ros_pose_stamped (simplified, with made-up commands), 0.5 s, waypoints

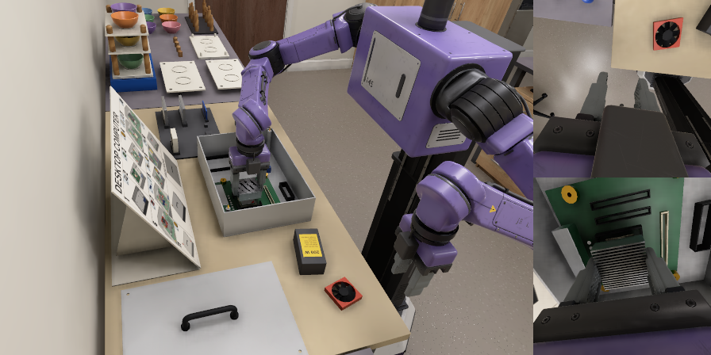R 458 -10 63, 0 0 -100, -100 0 0, 59. L 280 420 170, 0 0 -100, -7 -100 0, 40. Base. Camera 702 753 740, -28 -73 -62, -95 30 8
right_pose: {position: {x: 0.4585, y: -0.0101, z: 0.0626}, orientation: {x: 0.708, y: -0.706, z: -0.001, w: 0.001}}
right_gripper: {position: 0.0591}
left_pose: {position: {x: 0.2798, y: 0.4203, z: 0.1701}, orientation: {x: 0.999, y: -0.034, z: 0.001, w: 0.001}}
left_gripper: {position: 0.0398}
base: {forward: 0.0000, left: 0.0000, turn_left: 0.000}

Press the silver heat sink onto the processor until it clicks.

right_pose: {position: {x: 0.4583, y: -0.0104, z: 0.0444}, orientation: {x: 0.708, y: -0.706, z: -0.001, w: 0.001}}
right_gripper: {position: 0.0492}
left_pose: {position: {x: 0.2795, y: 0.4202, z: 0.1702}, orientation: {x: 0.999, y: -0.035, z: 0.001, w: 0.001}}
